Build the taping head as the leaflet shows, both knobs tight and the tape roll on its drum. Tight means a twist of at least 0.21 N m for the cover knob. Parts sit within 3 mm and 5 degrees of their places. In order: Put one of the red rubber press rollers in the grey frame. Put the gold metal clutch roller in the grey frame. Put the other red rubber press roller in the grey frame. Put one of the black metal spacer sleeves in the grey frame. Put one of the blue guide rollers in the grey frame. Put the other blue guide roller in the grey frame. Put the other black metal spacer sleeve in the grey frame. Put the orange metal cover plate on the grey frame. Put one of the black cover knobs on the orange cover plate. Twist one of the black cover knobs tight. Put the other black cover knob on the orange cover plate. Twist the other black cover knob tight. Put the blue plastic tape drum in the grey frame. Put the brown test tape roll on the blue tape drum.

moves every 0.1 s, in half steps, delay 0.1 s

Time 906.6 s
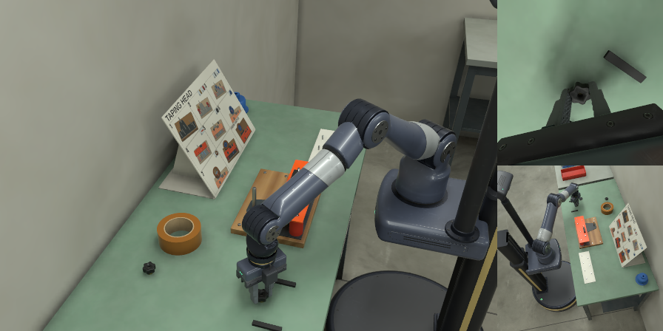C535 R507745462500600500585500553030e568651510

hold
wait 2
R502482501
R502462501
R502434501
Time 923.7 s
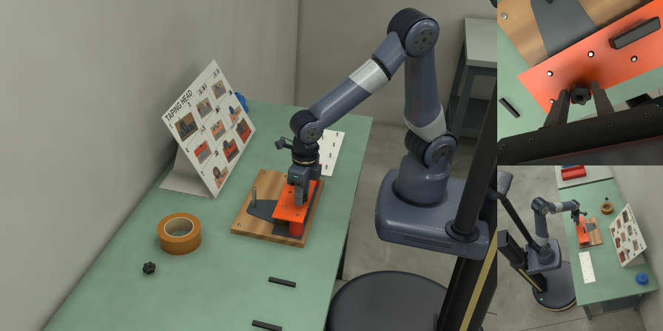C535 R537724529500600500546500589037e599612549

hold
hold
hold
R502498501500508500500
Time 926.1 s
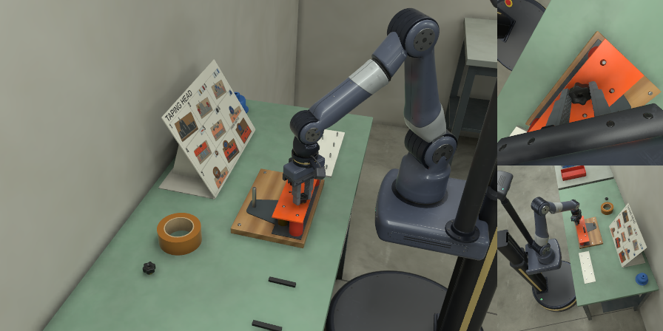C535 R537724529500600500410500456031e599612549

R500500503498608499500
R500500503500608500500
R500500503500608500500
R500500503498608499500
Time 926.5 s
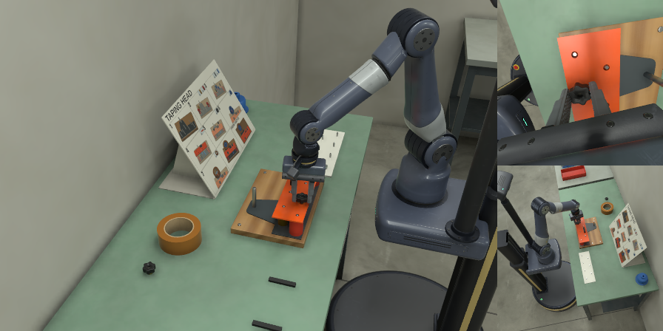C535 R537724529500600500406500535031e599612549

R502500501498606499500
R502498501498600499510
R502498501498564499505
hold
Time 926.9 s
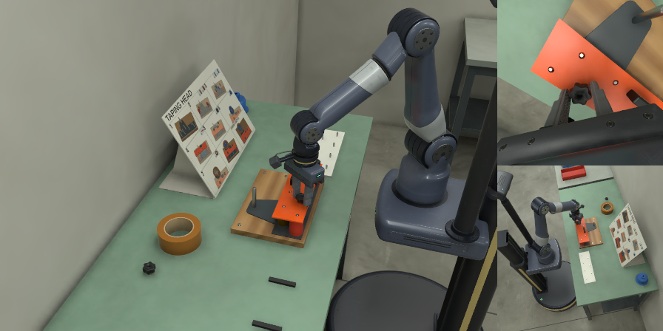C535 R537724529500600500448500585037e599612549

R502500501500504500500
R502500501500492500500
R502500501500454500500
R500498503500412500500
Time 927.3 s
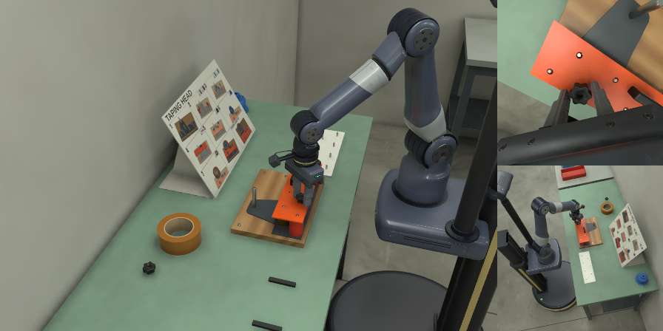C535 R537724529500600500437500578036e599612549

R500498503502394501500
R502498501502390501500
R502500501500392500500
R502500501499390502500
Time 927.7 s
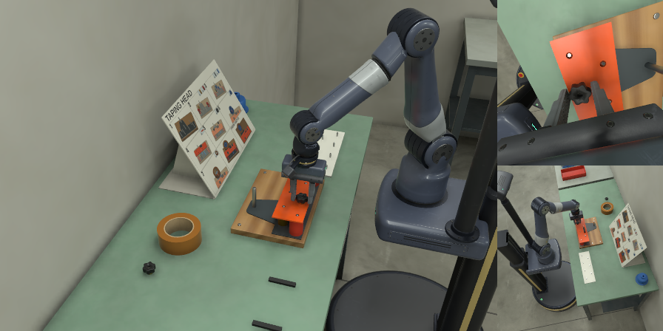C535 R537724529500600500400500497036e599612549

R502498501499392502500
R502498501502392501500
R502500501502390501500
R502500501500392500500
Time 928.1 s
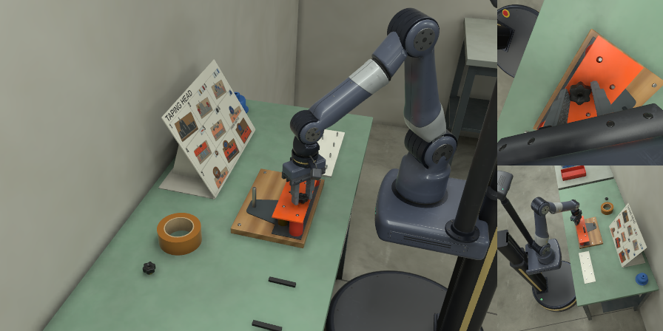C535 R537724529500600500428500431036e599612549

R500498503500392500500
R500498503499390502500
R502498501499392502500
R502500501502390501500
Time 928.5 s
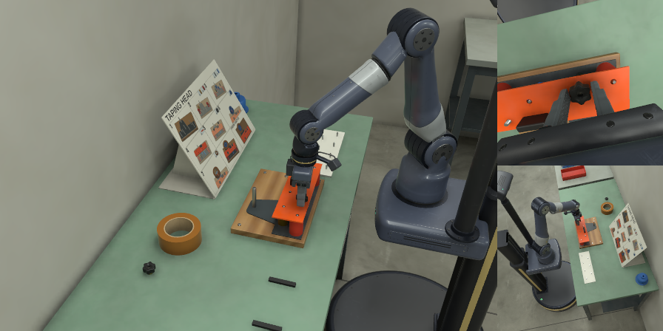C535 R537724529500600499501499400036e599612549

R502500501502392501500
R502498501502390501500
R502498501499390502500
R502500501499388502500
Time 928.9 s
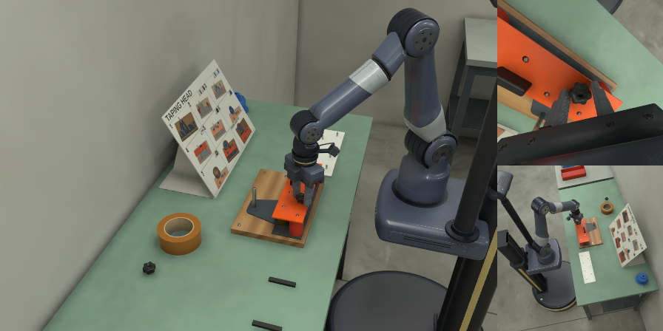C535 R537724529500600500574500433036e599612549

R500500503502390501500
R502498501502390501500
R502498501502392501500
R502498501500392503500
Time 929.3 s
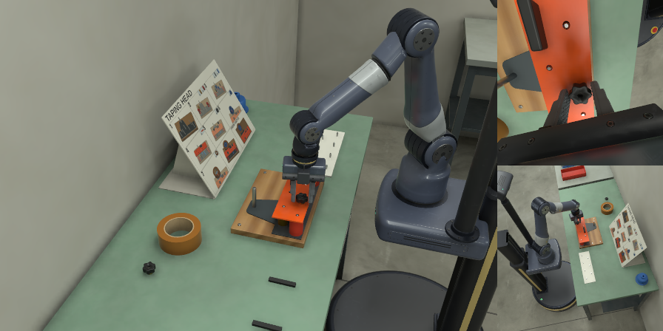C535 R537724529500600500600500510036e599612549

R502500501499392502500
R502500501500390500500
R500500503502392501500
R502498501500400503500
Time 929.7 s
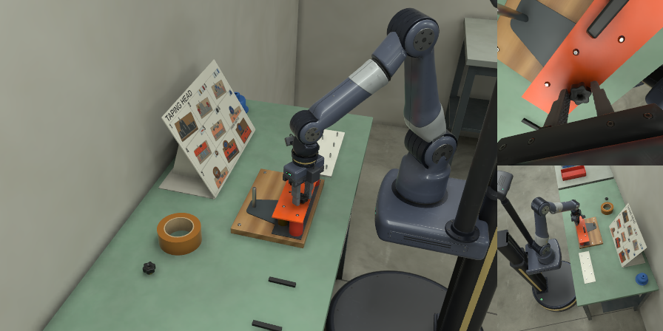C535 R537724529500600500561500579036e599612549

R502498501500436500500
R502498501500476500500
hold
hold
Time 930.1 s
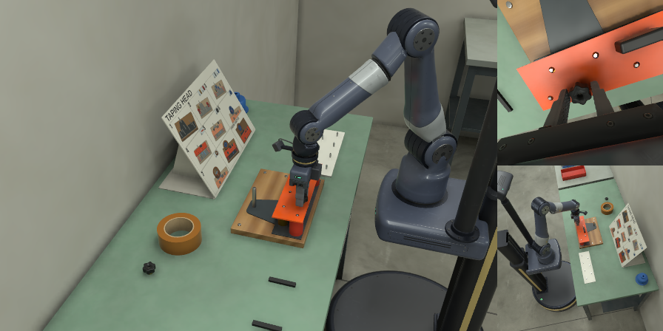C535 R537724529500600500535500594036e599612549

R502500501500502500464
hold
hold
hold
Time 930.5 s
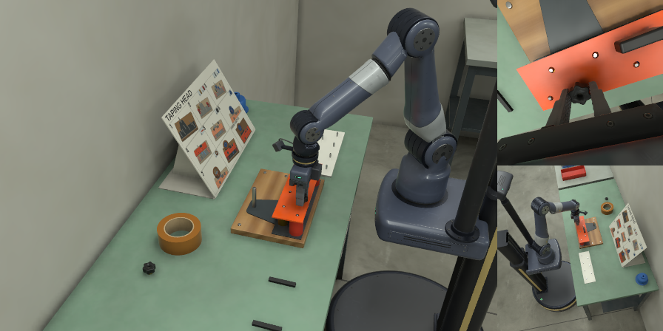C535 R537724529500600500536500593031e599612549

R500498503500508500500
R500500503500546500500
R500500503498586499500
R500500503498606499500
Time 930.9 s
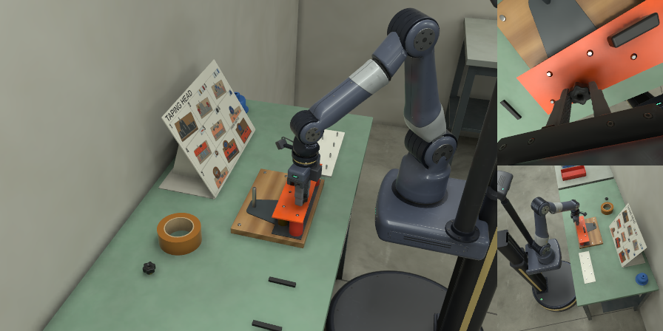C535 R537724529500600500564500577031e599612549

R500500503498610499500
R500500503500612500500
R500500503498612499500
R500500503500608497500
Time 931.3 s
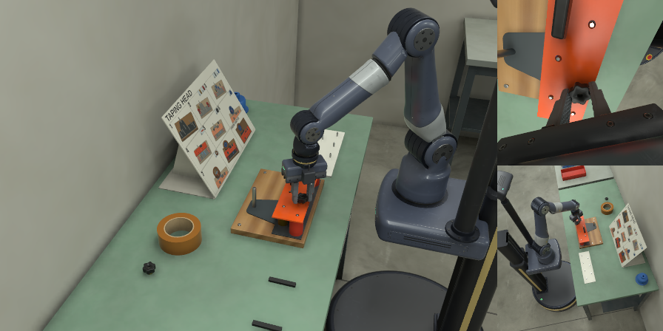C535 R537724529500600499600500504031e599612549

R500500503500608497500
R500500503500610497500
R500500503498612499500
R500500503498610499500
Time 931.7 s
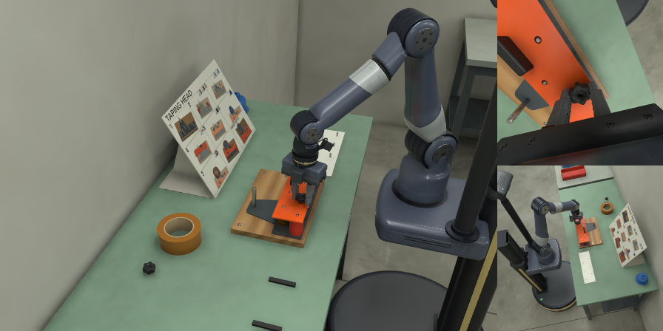C535 R537724529500600500570500429031e599612549

R500500503498608499500
R500500503498608499500
R500500503498610499500
R500500503497610498500
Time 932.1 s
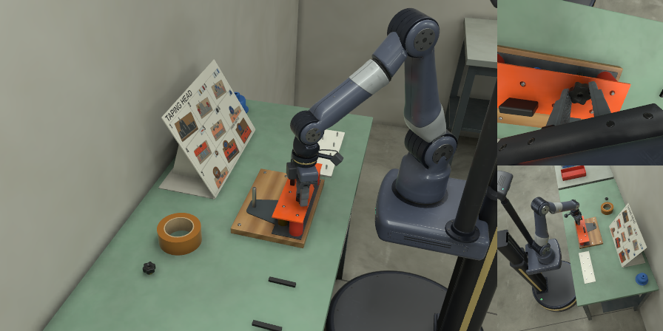C535 R537724529500600501496501400030e599612549

R502500504497610498500
R502500504498612499500
R502498504500612500500
R502498504500610500500
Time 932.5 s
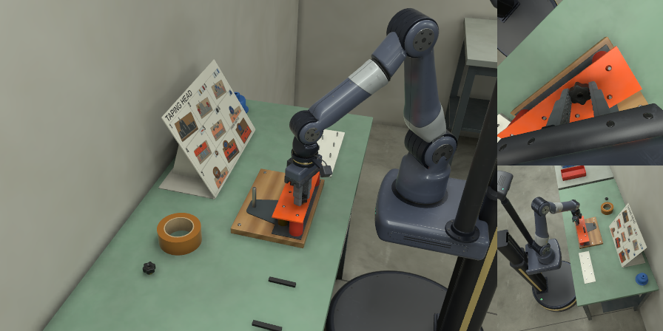C535 R537724529500600500423500436030e599612549

R502498504500610500500
R502498501498608499500
R502500501498610499500
R502500501498610499500
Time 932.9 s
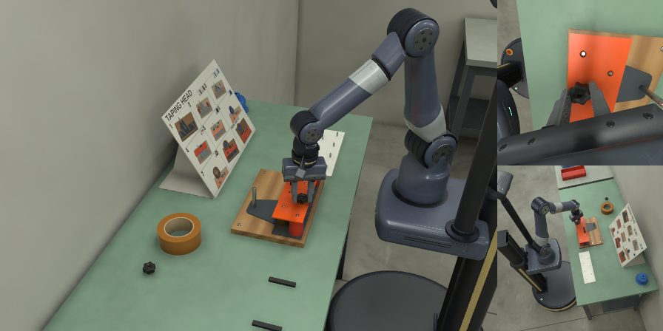C535 R537724529500600500401500513030e599612549

R502500501498610499500
R502500501498610499500
R502500501500604497510
R502498501498564499506
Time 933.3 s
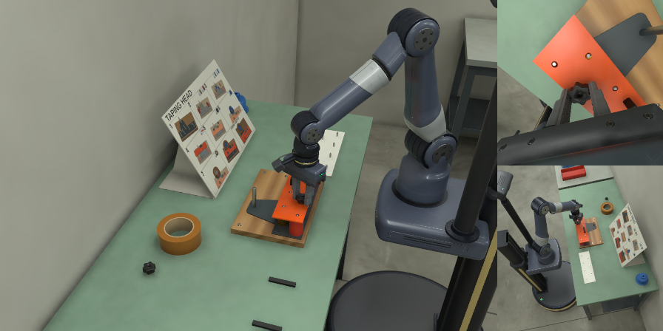C535 R537725529500600500441500581032e599612549

hold
hold
R502500501500492500500
R500500503500454500500
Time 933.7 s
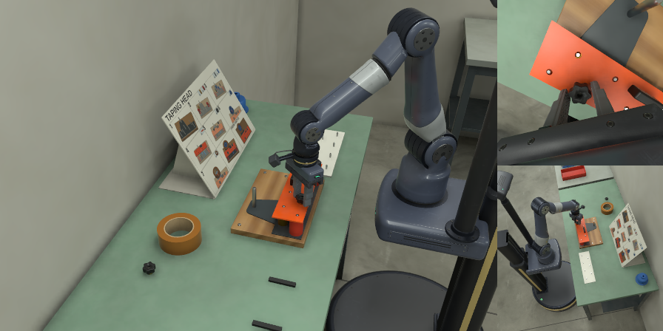C535 R537724529500600500447500585036e599612549

R500500503500414500500
R500498503500392500500
R502498501502388501500
R502500501500390503500
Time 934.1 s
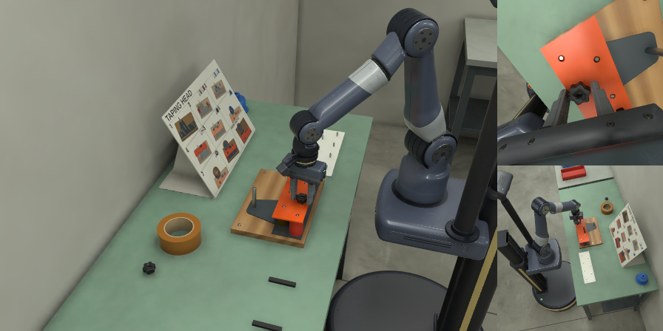C535 R537724529500600500404500528036e599612549

R502500501499390502500
R502498501500390500500
R502498501502392501500
R502500501502392501500
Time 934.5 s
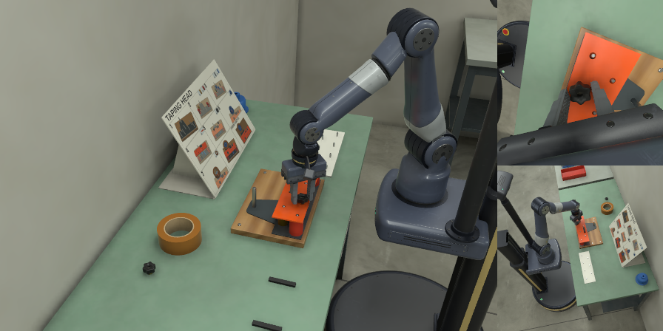C535 R537724529500600500414500448036e599612549

R502500501500392500500
R502498501500388500500
R500498503499390502500
R502498501500392503500
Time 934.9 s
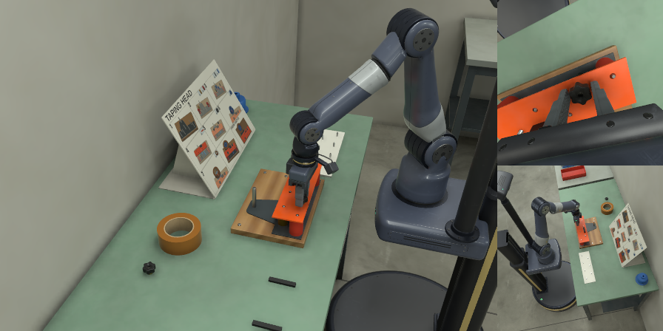C535 R537724529500600500480500402036e599612549

R502500501502390501500
R502500501502390501500
R500500503500392500500
R502498501500390500500
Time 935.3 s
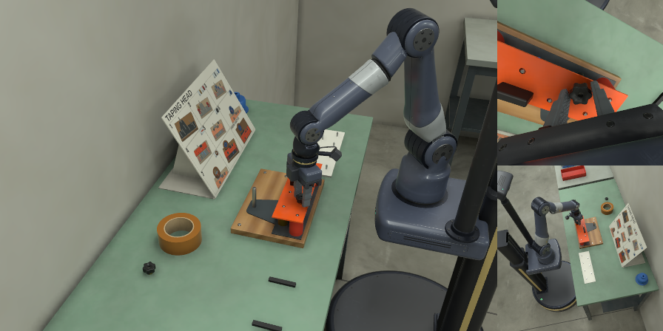C535 R537725529500600500559500419036e599612549

R502498501499392502500
R502498501500392503500
R500500503502392501500
R502500501502390501500
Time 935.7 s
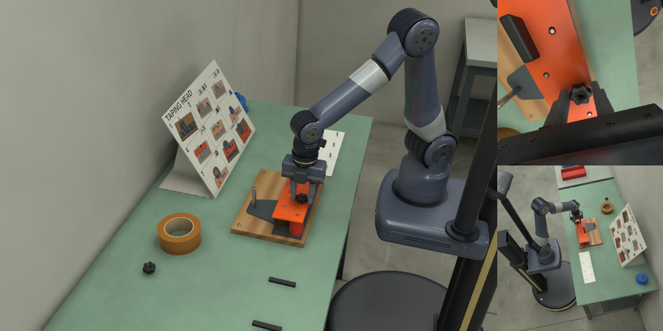C535 R537725529500600500599500488036e599612549

R502498501499390502500
R502498501499392502500
R502500501502392501500
R502500501502390501500
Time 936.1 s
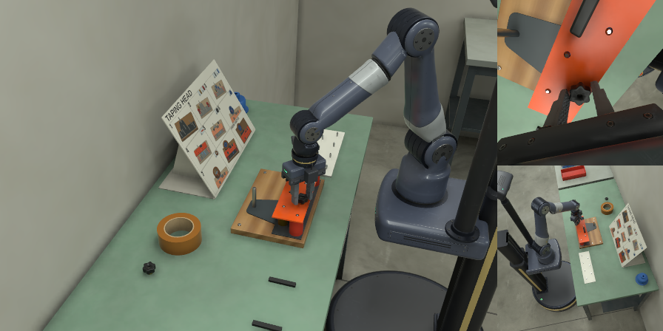C535 R537725529500600500576500565036e599612549

R502498501500396503500
R500498503499436502500
hold
hold
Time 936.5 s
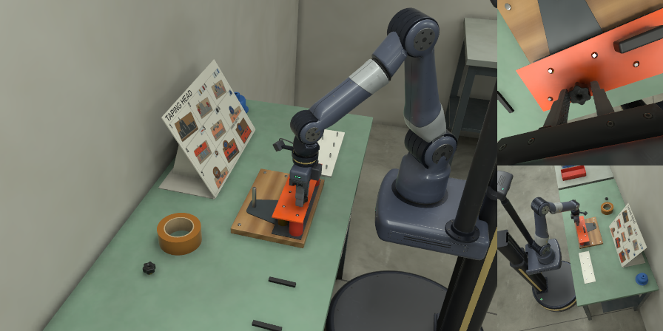C535 R537724529500600499536501593036e599612549

hold
R502500501500500500464
hold
hold
hold
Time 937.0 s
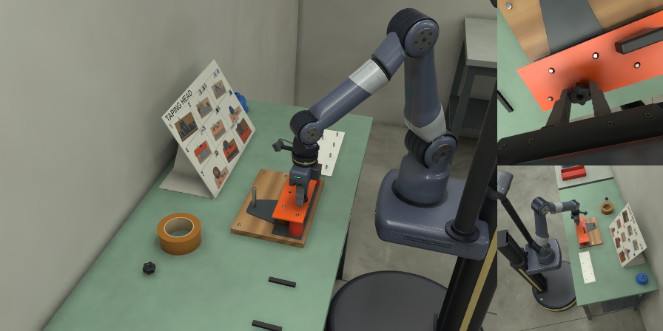C535 R537725529500600499536501593031e599612549

R502498501500524500500
R502498501500564500500
R502500501500590500500
R502500501500598497500
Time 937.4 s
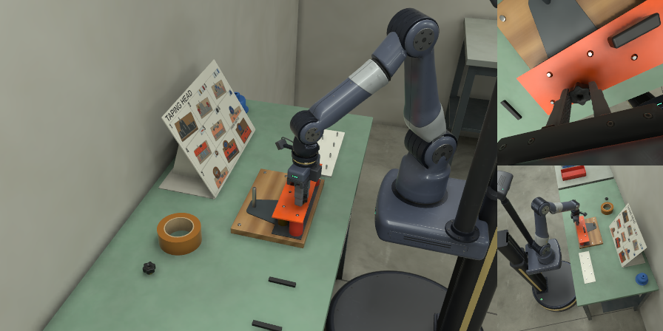C535 R537725529500600500563500577031e599612549

R502500501500600497500
R502498501498602499500
R502498501500600500500
R502498501498602499500
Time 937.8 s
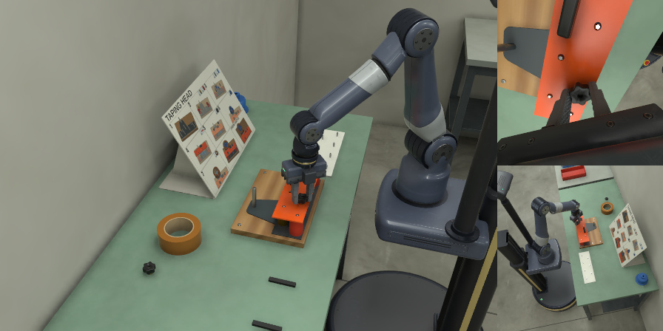C535 R537725529500600500599500513031e599612549

R502498501498602499500
R502498501498600499500
R502500501500602497500
R502500501500604497500
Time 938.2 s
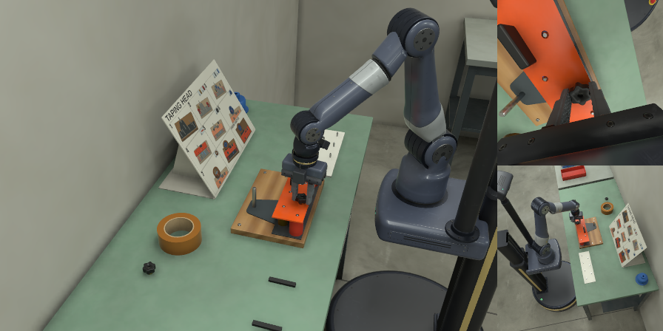C535 R537725529500600500580500440031e599612549

R502500501498600499500
R500498500498600499500
R500498500498602499500
R500498500498602499500
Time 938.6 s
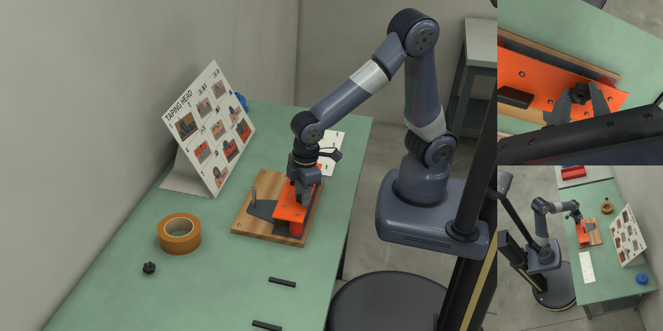C535 R537725529500600501517501402030e599612549

R500498500497602500500
R500498500497602500500
R500500500497604500500
R500500500497602500500
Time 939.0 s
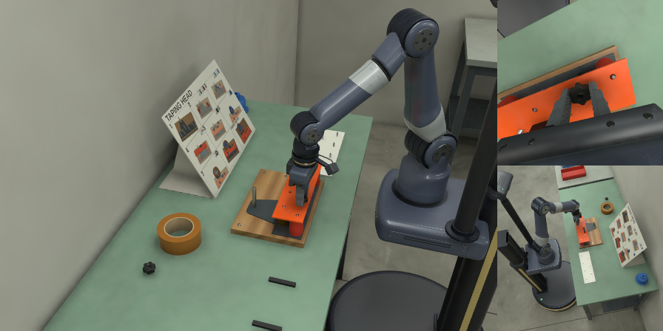C535 R537725529500600501444501417030e599612549

R499500502497586500500
R499500502497560500500
R500500500497544500500
R500498500499538502500
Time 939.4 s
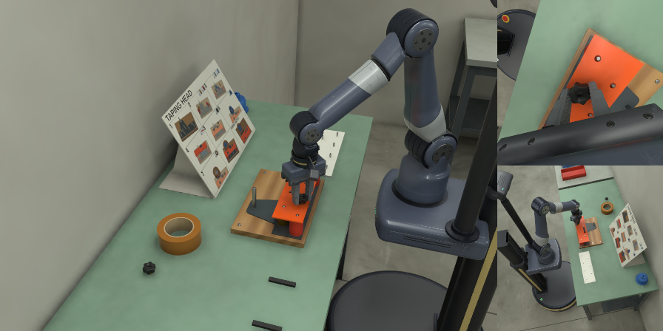C535 R537725529500600500408500460030e598612549

R500498500499538502500
R500498500500538500500
R500498500500528500500
R500498500499514502500
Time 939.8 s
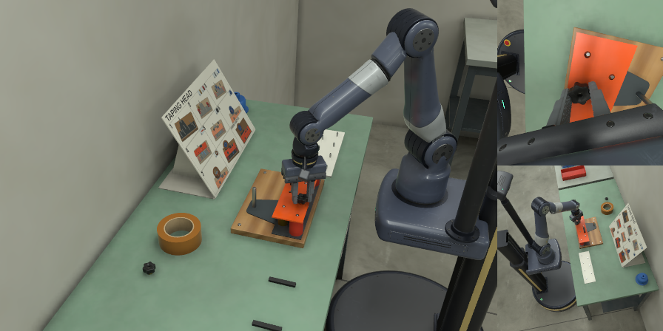C535 R537725529500600500401500487030e599612549

hold
hold
R500498500499502502510
R500498500499502502506
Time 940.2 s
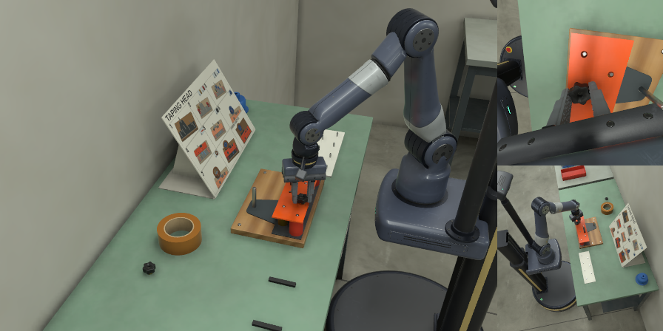C535 R537725529500600500401500490031e599612549

hold
R503500502500500500500
hold
R500492503
R500480503
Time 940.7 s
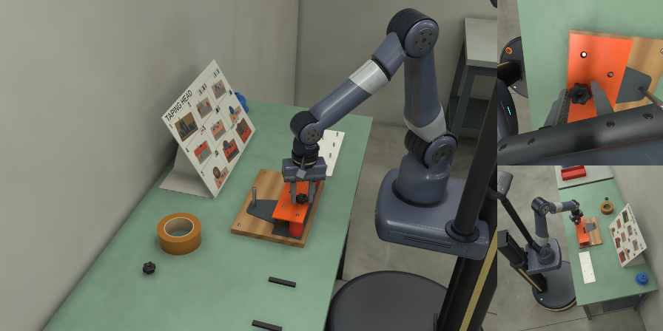C535 R537725529500600500400500490036e599612549

R502466501
R502458501
R502462501
R502474501
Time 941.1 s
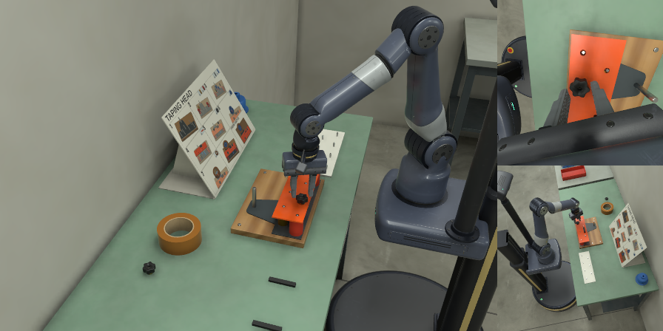C535 R537716529500600500400500490036e603611551

R502488501
hold
hold
hold
hold
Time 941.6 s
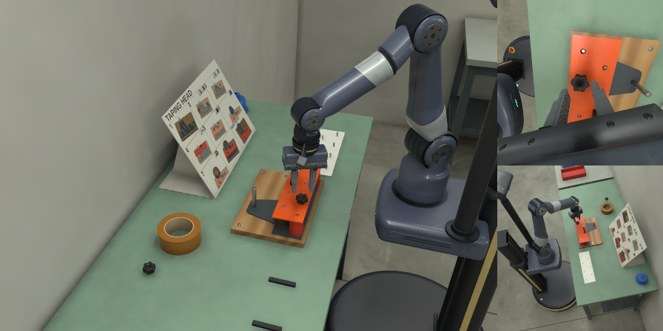C535 R537715529500600500400500490036e604610551

B500502500
R502498501 B500509500
B500519500
B499528500
B499537500
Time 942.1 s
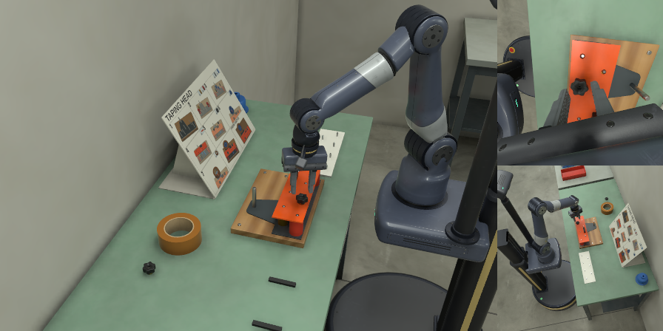C535 R535715524500600500400500490036e602610544

B499545500
B499553500
B499558500
B499562500
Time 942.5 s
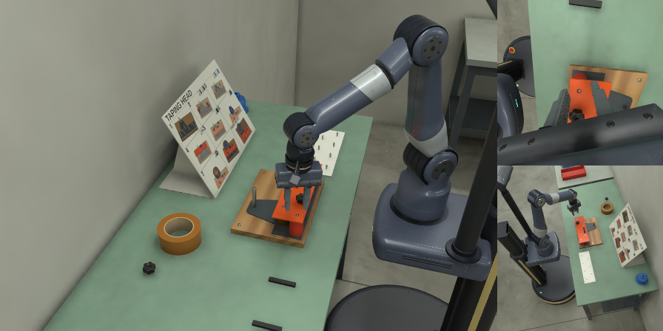C535 R529715504500600500400500490036e596610523

B499566501
B498568501
B498569500
B499568500
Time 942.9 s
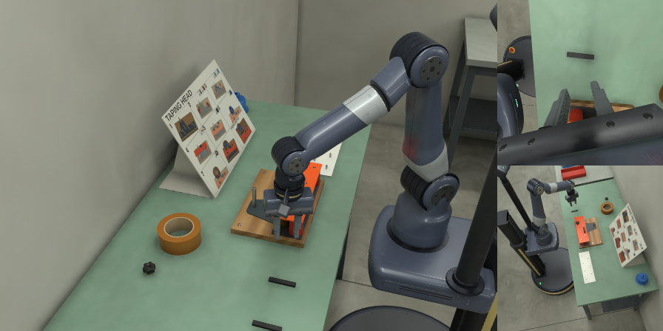C535 R521715476500600500400500490036e587610494

B499566500
B499562500
B499555500
B499549500
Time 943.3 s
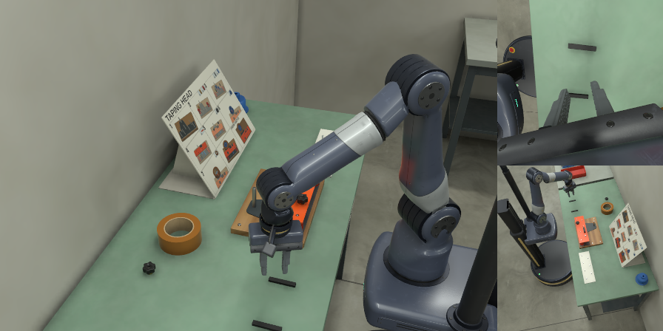C535 R513715449500600500401500490036e580610468

B499542500
B499535500
B500525500
B500515500
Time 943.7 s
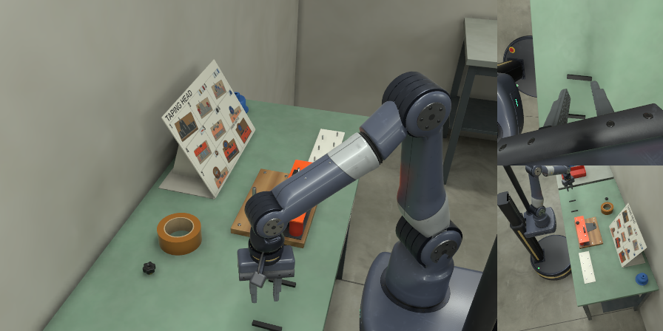C535 R508715432500600500400500490036e575610454

hold
hold
hold
hold
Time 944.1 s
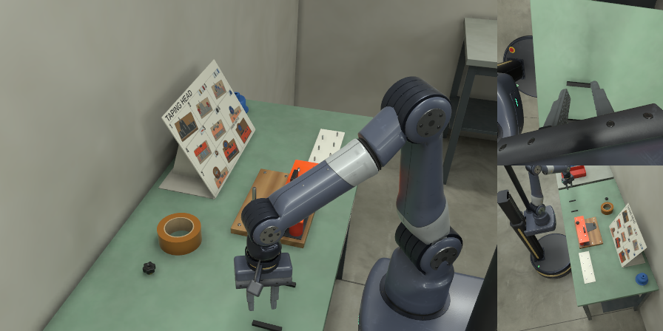C535 R507715431500600500400500490036e575610452

hold
hold
R499500504500500500508
R489504512
